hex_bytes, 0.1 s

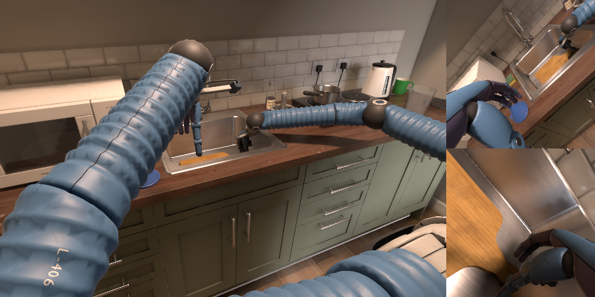R 115 670 1126, 11 99 -1, -39 5 92, 60, tips 15 4 144, 24 79 142, 6 79 142, -9 31 71. L -87 308 586, 0 100 0, 38 0 -92, 116, tips 15 27 139, 23 -111 142, 6 -111 142, -11 -112 137. Camera 711, 0 49 87, 100 1 0

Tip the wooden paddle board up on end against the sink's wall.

8007FA7FB8008008007CB8008008008008008008008008008008008008008067FD800800800000800800800800800800800800800800800800
